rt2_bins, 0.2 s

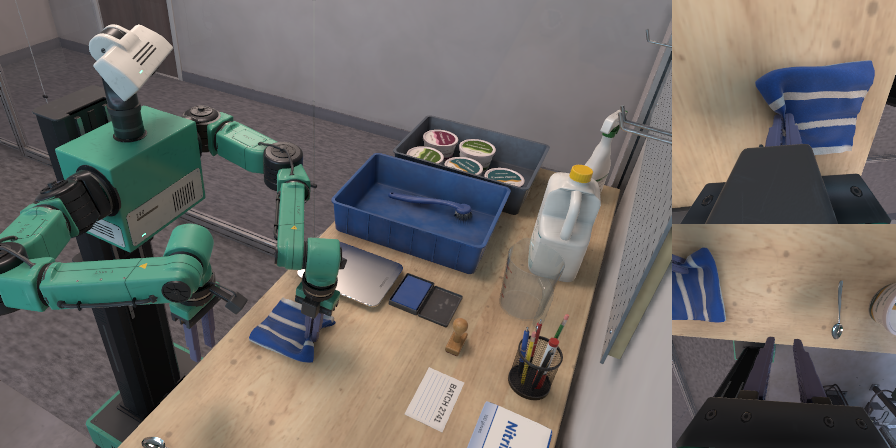R 428 -241 1038, -4 0 -100, 0 -100 0, 27. L 524 -22 914, -10 -1 -99, -99 -8 10, 4. Camera 936 -700 1807, -38 71 -60, 87 49 3

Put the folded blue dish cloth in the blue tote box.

0 128 128 128 128 128 128 169 128 128 128 128 128 128 255
